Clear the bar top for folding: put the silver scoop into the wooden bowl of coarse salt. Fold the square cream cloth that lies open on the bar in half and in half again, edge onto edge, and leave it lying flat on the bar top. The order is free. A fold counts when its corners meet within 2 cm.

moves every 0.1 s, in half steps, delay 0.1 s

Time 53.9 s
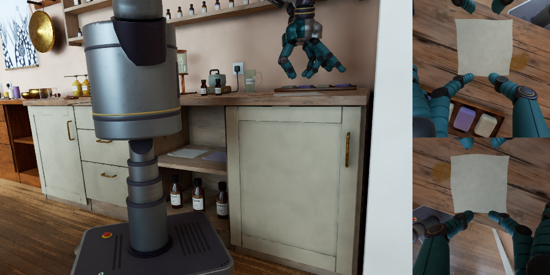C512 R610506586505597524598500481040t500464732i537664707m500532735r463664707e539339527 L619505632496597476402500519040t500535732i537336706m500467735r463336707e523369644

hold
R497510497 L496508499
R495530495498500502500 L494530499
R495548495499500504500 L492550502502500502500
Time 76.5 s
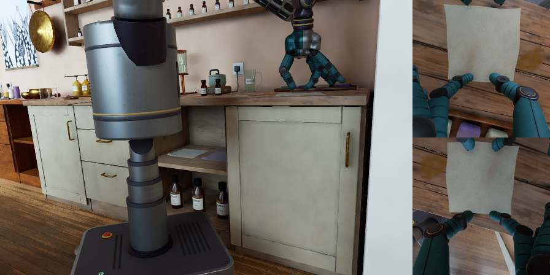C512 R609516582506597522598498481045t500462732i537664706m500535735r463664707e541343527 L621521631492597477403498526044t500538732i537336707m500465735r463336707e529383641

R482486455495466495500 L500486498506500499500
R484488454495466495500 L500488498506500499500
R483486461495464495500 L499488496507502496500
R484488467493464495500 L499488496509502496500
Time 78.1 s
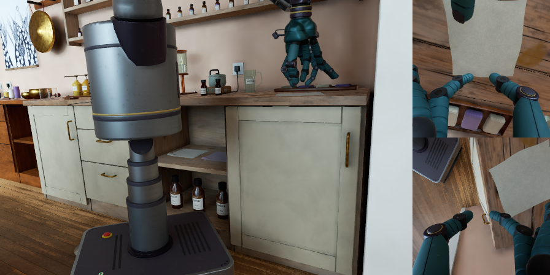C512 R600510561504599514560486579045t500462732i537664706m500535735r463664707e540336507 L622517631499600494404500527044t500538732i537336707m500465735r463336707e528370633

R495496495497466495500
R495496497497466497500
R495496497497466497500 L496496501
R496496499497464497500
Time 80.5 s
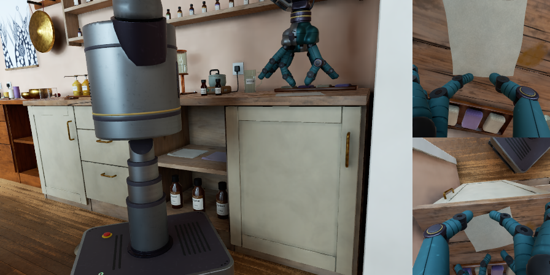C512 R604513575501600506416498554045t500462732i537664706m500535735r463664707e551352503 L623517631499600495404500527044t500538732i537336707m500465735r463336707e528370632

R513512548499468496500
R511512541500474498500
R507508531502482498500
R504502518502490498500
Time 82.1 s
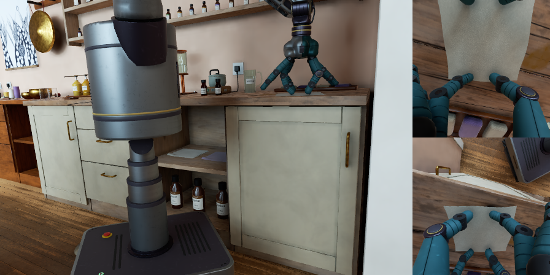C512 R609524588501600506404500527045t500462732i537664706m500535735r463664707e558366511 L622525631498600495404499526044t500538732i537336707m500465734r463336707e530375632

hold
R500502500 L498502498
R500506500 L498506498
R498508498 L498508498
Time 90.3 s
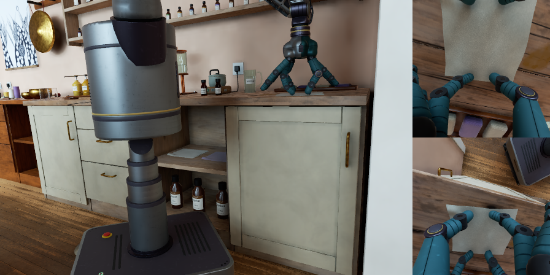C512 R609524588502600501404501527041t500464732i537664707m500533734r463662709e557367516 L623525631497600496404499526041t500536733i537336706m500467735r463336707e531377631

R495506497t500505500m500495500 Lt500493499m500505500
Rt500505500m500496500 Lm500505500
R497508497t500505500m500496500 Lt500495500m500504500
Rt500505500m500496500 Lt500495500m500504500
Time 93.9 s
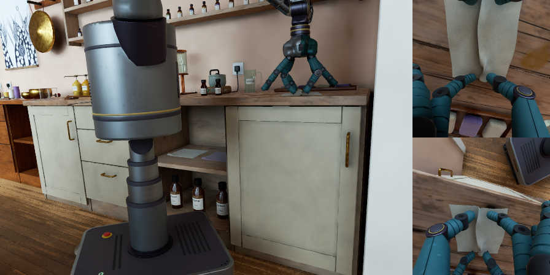C512 R609523588502600501404501527042t500464732i537662708m500534734r463660710e557366515 L623523631497600496404498526038t500534731i537339710m500468734r463338708e530375631

Ri500502498m500501500 Li500495496
hold
R500498498502498498500 L500500500502500500500i500498498
R502502500502496498500 L500504502502498500500
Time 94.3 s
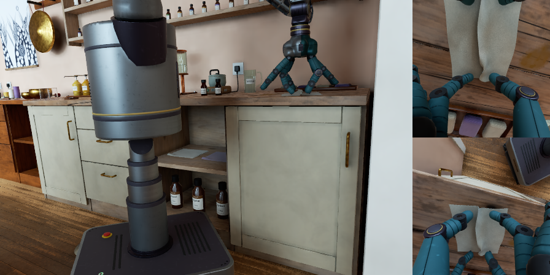C512 R609523588502600501404502527045t500462732i537664707m500536734r463664707e557366515 L623523631497600496404498526043t500537732i537336706m500465734r463336706e530375631

R502506498 L500506502502498500500
R498506498500498500500 L498506500
L498504498
hold
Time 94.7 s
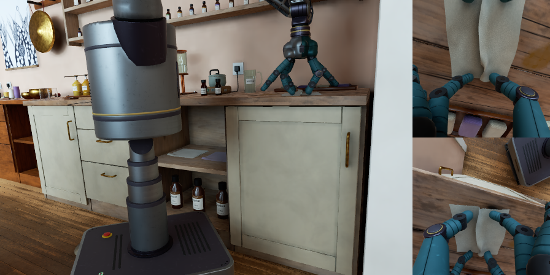C512 R610525588503600502403502525045t500462732i537664706m500535734r463664707e557366515 L623525631497600497403498525043t500537732i537336707m500466734r463336706e531376630

Rm500500501
Rt500501500
hold
R500504498 L498504498t500501500
R500506498 L498506498m500499501
R500506498 L496508499
hold
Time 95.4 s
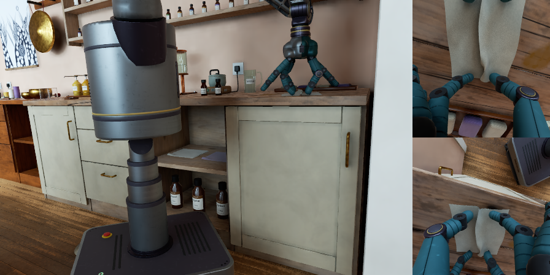C512 R610525588502600502403502525043t500463732i537664706m500534734r463664707e557367515 L623525631497600497403498525043t500538732i537336707m500466734r463336706e531377630

R500508498 L496510499m500498501
hold
Rt500499500
hold
Rm500501501
Lm500497502
Rt500503500m500498501 Lt500498500m500501501
Rt500504500m500496500 Lt500496500m500504500
hold
Rt500504500m500496500 Lt500496500m500504500
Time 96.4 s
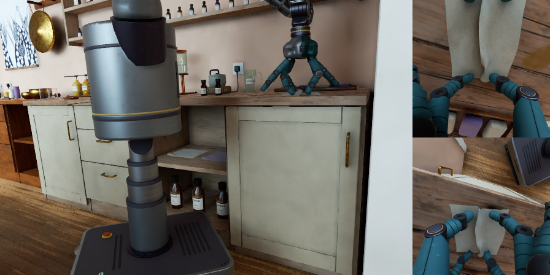C512 R610525588502600502403502525041t500465732i537664706m500534734r463664707e558367515 L623525631498600497403499525041t500536731i537336707m500467734r463336706e531377630

Rt500504500 Lt500496500m500504500
Rt500504500m500496500 Lm500504500
Rt500504500 Lt500496501m500504501
Rt500504500m500496500
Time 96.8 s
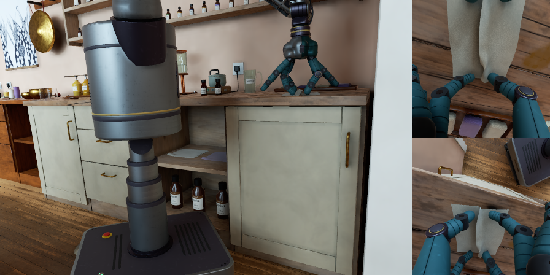C512 R610525588502600502403502525037t500468731i537664706m500533734r463664707e558367515 L623525631498600497403498525035t500533731i537336707m500470734r463336706e531377630

Rt500504500 Lt500496500m500504500
Rt500504501m500501501 Lt500495500m500505500
L494510499t500495500m500505500
Rt500504500 Lm500505500
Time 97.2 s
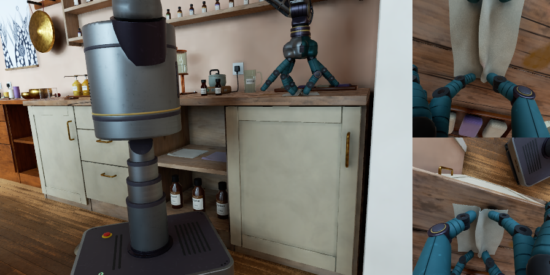C512 R610525588502600502403502525031t500472731i537664706m500532734r463664707e558367515 L623525631497600497403498525028t500529732i537336707m500473734r463336706e531377630

Rt500505500 Lt500496500m500505500
R496508499t500505500 Lt500496500m500505500
Rt500505500 Lt500496500m500505500
Rt500505500 Lt500496500m500505500
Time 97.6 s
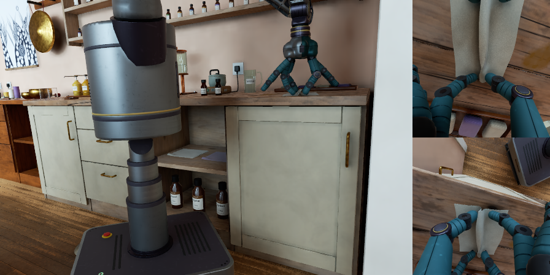C512 R610525588503600501403502525028t500477732i537664706m500533734r463664707e557367515 L623525631497600497403498525019t500525731i537336707m500477734r463336706e531377630

Lt500496500m500505500
Rt500504500 Lm500505500
Rt500504500 Lt500497500m500505500
Rt500504500 Lt500497501m500505500
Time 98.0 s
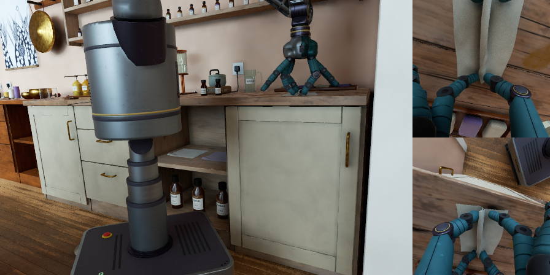C512 R610525588503600501403502525022t500482731i537664706m500532734r463664707e557367515 L623525631497600497403498525009t500520731i537336707m500483734r463336706e531377630

Rt500504500 Lt500497501m500505500
Rt500504500 L496510499t500502501m500505500
Lm500505500
Rt500504501 Lt500503500m500505500
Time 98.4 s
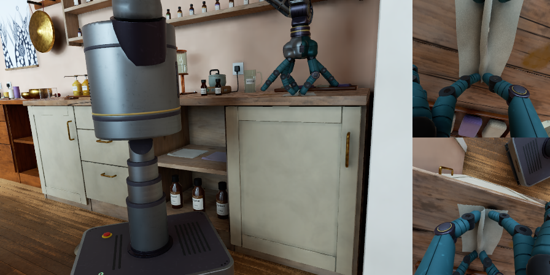C512 R610525588503600501403502525018t500486731i537664706m500532734r463664707e557367515 L623525631497600497403498525004t500518732i537336707m500486735r463336706e532377630

L496510499m500506500
Rt500504500
Rt500500499m500498500 Lm500502499
Rt500510495i500494505m500481494r500497502 Lt500489496i500505504m500517492r500505504
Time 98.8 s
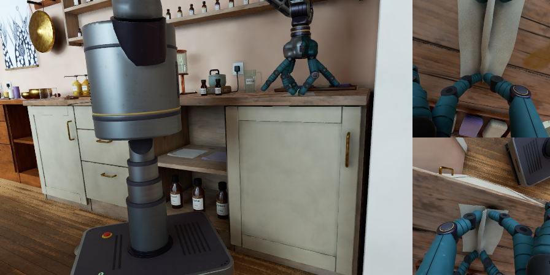C512 R610525588503600501403502525014t500490731i537664706m500533734r463664707e557367515 L624525631498600497403498525003t500521732i537336707m500490735r463336706e532377630

Rt500519490i500490508m500467487r500492506 Lt500479491i500509508m500532483r500508507
Rt500524487i500490508m500461482r500490508 Lt500473487i500510508m500541475r500510508
R498504498t500522489i500490508m500467485r500490508 Li500510508m500541476r500510508
R498506498i500490507r500490507 Li500510508r500510507
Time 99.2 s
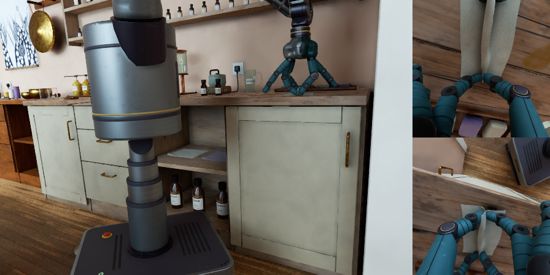C512 R610525588503600501403502525000t500495728i537655713m500522731r463657713e557367515 L623525631497600497403498525000t500519731i537344714m500491734r463343713e531377630

Rt500521489i500489507r500490507 Lt500474488i500511507r500511507
R496506499i500489507m500466485r500489507 Li500511507r500511507
R494508499i500489506r500489507 Li500508505r500511507
R494510499i500489506r500489506 Li500510506r500511506
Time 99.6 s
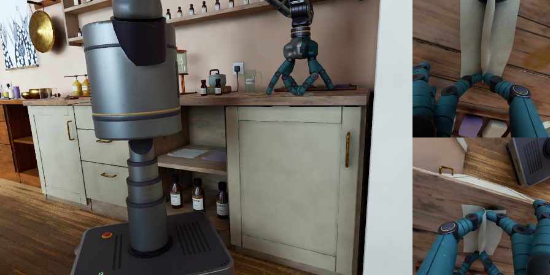C512 R610525588503600502403503525000t500496728i537643722m500523731r463644722e558367515 L623525631497600497403498525000t500519730i537358723m500491734r463357722e531377630

Ri500489506r500489506 L496510499i500509505r500511506
R498498500i500491505r500489506 L498498500i500506503r500510505
Rt500520490i500492504r500491504 Li500504502r500508504
Rm500465484 Li500504502r500506503
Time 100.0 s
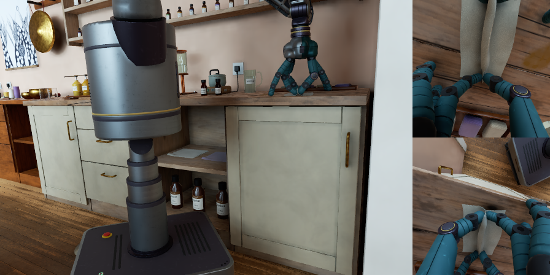C512 R610525588502600502403501524000t500497728i537628730m500524732r463628731e558368515 L623525631497600497403498525000t500519731i537368729m500491734r463371730e531377630

R495500497
Rm500463483 Li500503501
Rt500521489 Li500502501
Li500502501
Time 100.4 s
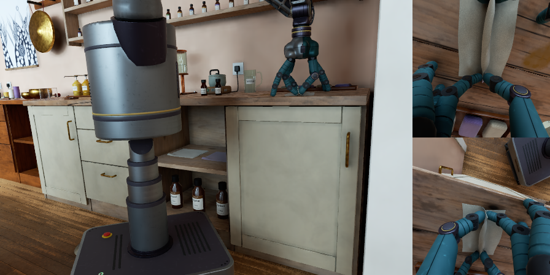C512 R611525588502600501403502525000t500497728i537625732m500524733r463624732e558367516 L623525631497600497403498525000t500519731i537372731m500491734r463376732e531377630

L498498498i500503501
Li500502500
Rm500462482 Li500502500
hold
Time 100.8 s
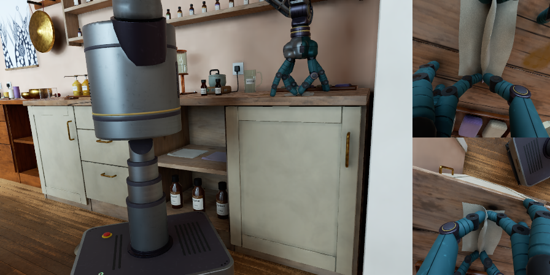C512 R610525588503600501403502525000t500498728i537625732m500524733r463624732e558367515 L623525631497600497403498525000t500519731i537375732m500491734r463376732e531377630

L498498498
hold
hold
hold
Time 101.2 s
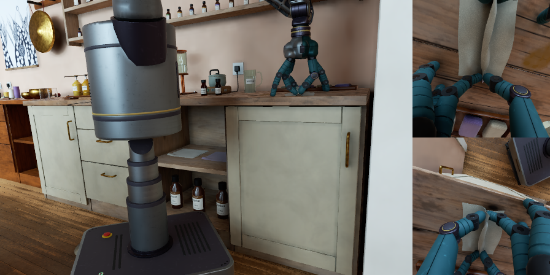C512 R610525588503600502403502525000t500498728i537625732m500524733r463624732e558367515 L623525631497600497403498525000t500519731i537376732m500491734r463376732e531377630

hold
hold
hold
hold
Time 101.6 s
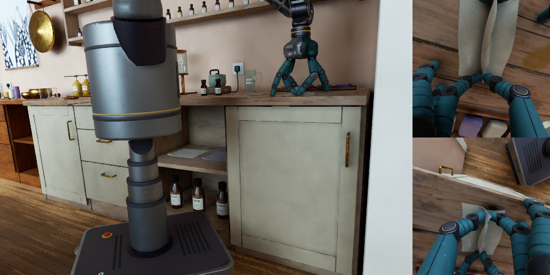C512 R610525588502600501403502525000t500498728i537625732m500524733r463625732e558367515 L623525631497600497403498525000t500519731i537376732m500491734r463376732e531377630

hold
R495500497
hold
hold
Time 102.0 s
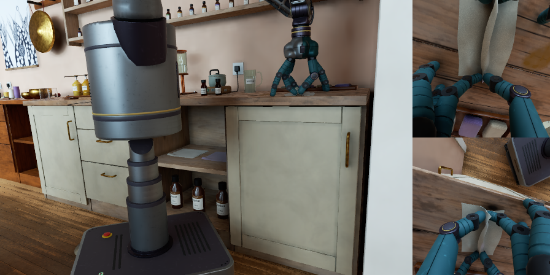C512 R610525588502600501403502525000t500498728i537625732m500525733r463625732e558367516 L623525631497600497403498525000t500519731i537376732m500491734r463376732e531377630

hold
hold
Rt500521489
hold
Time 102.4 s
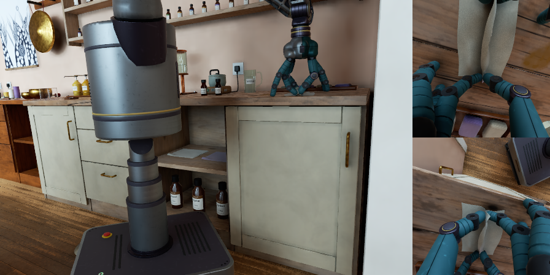C512 R610525588503600501403502525000t500498728i537625732m500525733r463625732e558367516 L623525631497600497403498525000t500519731i537376732m500491734r463376732e531377630

Rm500461482
hold
hold
hold
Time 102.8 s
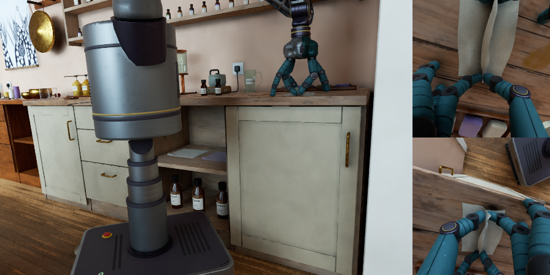C512 R610525588502600501403502525000t500498729i537625732m500525733r463625732e558367516 L623525631497600497403498525000t500519731i537376732m500491734r463376732e531377630

hold
hold
hold
hold
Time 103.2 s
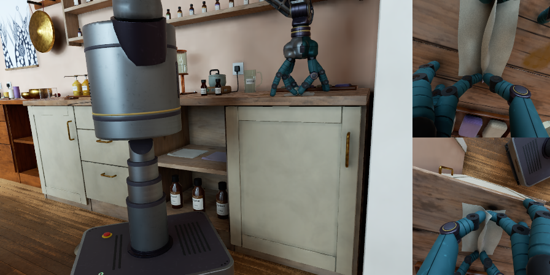C512 R610525588502600501403502524000t500498729i537625732m500525733r463625732e558367515 L623525631497600497403498525000t500519731i537376732m500491734r463376732e531377630

hold
hold
Rt500521488
hold
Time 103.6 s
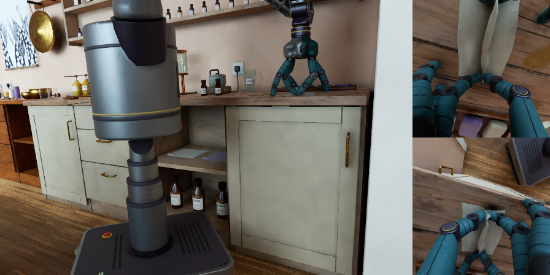C512 R610525588502600502403502524000t500498729i537624732m500525733r463625732e558367515 L623525631497600497403498525000t500519731i537376732m500491734r463376732e531377630

hold
hold
hold
hold
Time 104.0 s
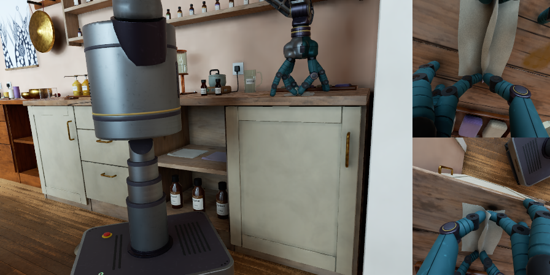C512 R610525588503600502403503524000t500499728i537625732m500525733r463625732e557367516 L623525631497600497403498525000t500519731i537376732m500491734r463376732e531377630

hold
hold
hold
hold
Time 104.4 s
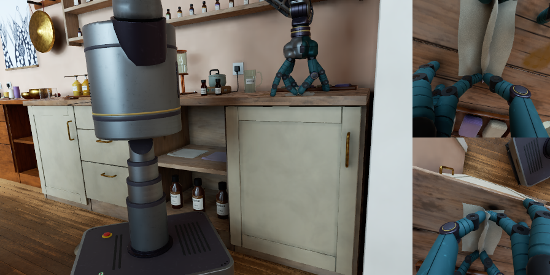C512 R610525588503600501403502524000t500498728i537625732m500525733r463625732e557367516 L623525631497600497403498525000t500519731i537376732m500491734r463376732e531377630

hold
hold
hold
Rm500460481
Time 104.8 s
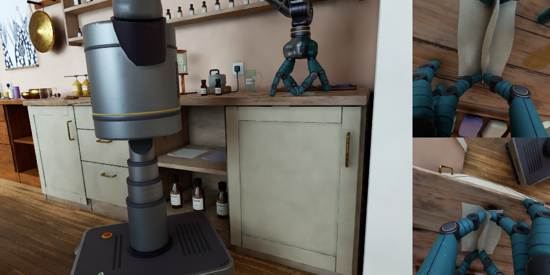C512 R610525588502600502403502525000t500499728i537624732m500525733r463625732e558367515 L623525631497600497403498525000t500519731i537376732m500491734r463376732e531377630

hold
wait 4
L498500498
hold
L498502498
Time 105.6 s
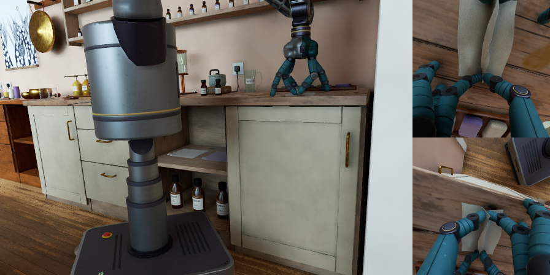C512 R610525588503600502403502525000t500499728i537624732m500525734r463625732e558367515 L623525631497600497403498525000t500519731i537376732m500491734r463376732e531377630

Rt500519490m500461482 Li500499500m500540476
Rt500507495i500510495m500471488r500510495 L498500498t500484493i500489495m500526485r500490495
Rt500484501i500522488m500491496r500522488 Lt500502498i500478488m500498496r500473485
Rt500472503i500533480m500506500r500530482 L498498498t500515501i500467479m500479500r500471482
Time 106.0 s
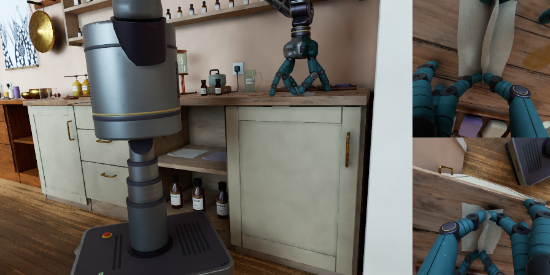C512 R610525588502600502403502525000t500496728i537635727m500523733r463635727e558367515 L623525631497600497403498525000t500519730i537365727m500490733r463364726e531377630

Rt500467504i500523485m500511502r500523485 Lt500518502i500471480m500475501r500474482
Rt500468504i500518486m500515504r500516488 Lt500518503m500478503r500484488
Rt500475503m500512503r500511491 Lt500513502m500491501r500490492
Rt500482502m500510503 Lt500509502
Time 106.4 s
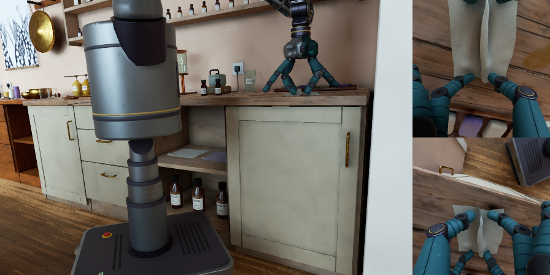C512 R610525588503600502403502525037t500465731i537661709m500530733r463659711e558367515 L623525631497600497403498525040t500535731i537336707m500467734r463338708e531376630

Rt500493500m500504501 Lt500503500r500499499
Rt500511498i500496504m500489497r500496503 Lt500492498i500503502m500509498r500504504
Rt500525494i500490508m500474491r500490508 Lt500484496i500507506m500520494r500510508
Rt500533490i500490508m500461484r500490508 Lt500477493i500510508m500529489r500510508
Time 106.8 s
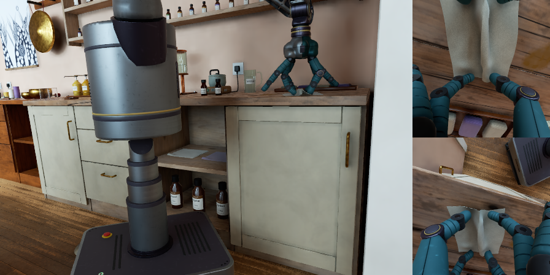C512 R611525588503600502403502525038t500460731i537662708m500527732r463661709e557367515 L623525631497600497403498525036t500536731i537340710m500471733r463338709e531377630

Rt500525492i500490508m500472488r500490508 Lt500503502i500496496m500492503r500496496
Rt500488505i500509492m500525509r500509493 Li500492493
Rt500483507m500533512r500511491 Lt500512504i500491492
Rt500480507m500532510 Lt500507502i500494495
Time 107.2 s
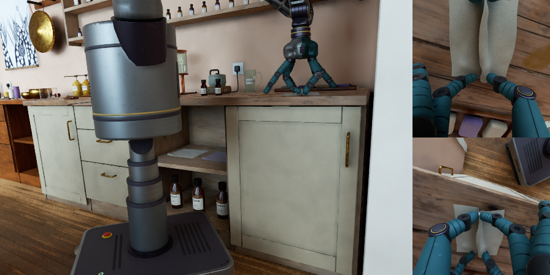C512 R610525588503600502403502525024t500472729i537660710m500525732r463661709e557367516 L623525631497600497403498525034t500533731i537346715m500470734r463337707e531376630

Rt500484505m500511503 Lt500505501m500496501
Rt500490503m500505502
Li500494494m500496500
Rt500495501m500502501 Li500494494
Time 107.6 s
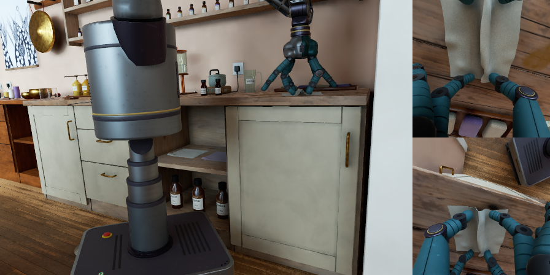C512 R610524588503600502403503525045t500461733i537664706m500534735r463664706e557367516 L623525631497600497403498525039t500536732i537345714m500468734r463337707e531376630

Li500489491
Rt500498500 Li500488489m500498501
Rt500499500m500501500 Li500490491m500499501
R497498497t500501500 L498492500i500496496
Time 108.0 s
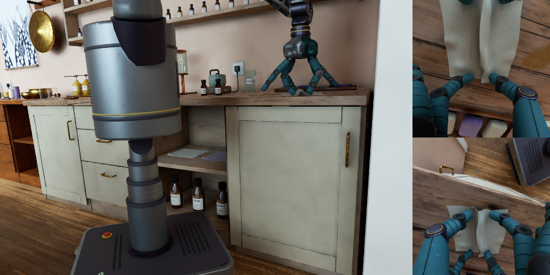C512 R610524588503600501403503525046t500460733i537664706m500534735r463664706e557367516 L623525631497600497403498525042t500536732i537338709m500466734r463337707e531377630

R497486497 L498480500t500501500
R503480497502504502500t500502499m500499500 L503474497500502498500t500499500m500501500
R511482495502508502500t500504499 L510480490498506498500i500496496
R511498495500508502500t500504499m500498500 L510498490496508501500
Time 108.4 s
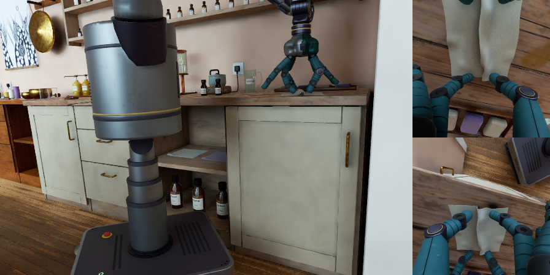C512 R611522588503600502404502527045t500461733i537664706m500534735r463664706e557365514 L624522631498600497404499527043t500537732i537339710m500466735r463337707e531374630

R506516499 L505514495498504500500
R500518500 L500516502m500501500
R498506498 L498506500
hold
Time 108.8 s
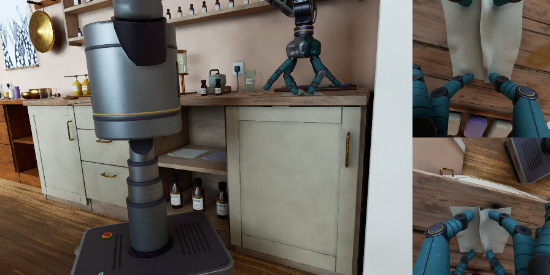C512 R613524588502600502404501529040t500464732i537664706m500533735r463664706e558368515 L626525630497600495404499529041t500536732i537339710m500467735r463336707e532378631

hold
Rt500501500m500501500
L498498498
L498500498
R498502498 L498502498
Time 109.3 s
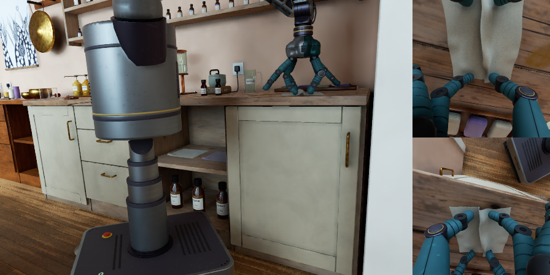C512 R613524588502600502404501529039t500464732i537664706m500532734r463664706e558368515 L626525630498600495404499529041t500536732i537339710m500467735r463336707e532378631

Rm500501500 L498504498
R498504498 L498506498
hold
Rm500501501 Lt500499500
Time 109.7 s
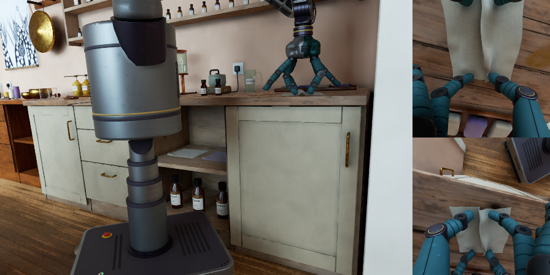C512 R613524588502600502404502529040t500464732i537664706m500532734r463664706e558368515 L626525630498600495404499529041t500536732i537339710m500467735r463336707e532379630

L498504498
hold
Rm500502501
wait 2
Rt500505500m500496500 Lt500494500i500497497m500506500
hold
Rt500505500m500495500
